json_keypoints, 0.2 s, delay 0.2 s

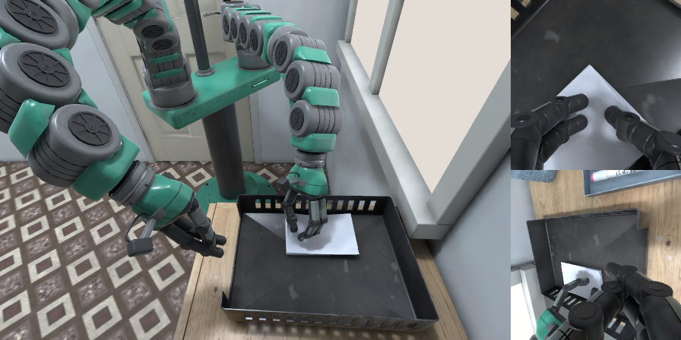R 737 -490 958, 46 42 -78, -58 -53 -62, 0, tips 0 27 140, 12 17 153, -12 17 154. L 761 -315 829, 24 -41 -88, -96 2 -28, 15, tips 0 17 145, 12 -15 147, -12 -15 147. Camera 963 -591 1326, -57 46 -68, 68 73 -7
{"right": {"points": [681.5, -539.6, 1052.2, 742.4, -484.4, 964.2, 730.7, -495.0, 951.8], "thumb": [0.0, 26.9, 139.8], "index": [11.5, 17.1, 153.1], "middle": [-11.5, 17.3, 153.6]}, "left": {"points": [731.5, -265.3, 934.0, 743.7, -314.6, 823.8, 777.6, -315.4, 833.6], "thumb": [0.0, 17.0, 145.2], "index": [11.5, -15.3, 146.8], "middle": [-11.5, -15.4, 146.7]}}

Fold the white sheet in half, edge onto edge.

{"right": {"points": [681.4, -539.8, 1052.2, 742.3, -484.6, 964.2, 730.7, -495.1, 951.8], "thumb": [0.0, 33.5, 134.9], "index": [11.5, 13.8, 152.3], "middle": [-11.5, 13.4, 152.4]}, "left": {"points": [732.0, -269.5, 923.9, 744.9, -324.8, 816.6, 779.3, -322.4, 825.5], "thumb": [0.0, 17.2, 145.2], "index": [11.5, -14.7, 146.9], "middle": [-11.5, -16.0, 146.8]}}
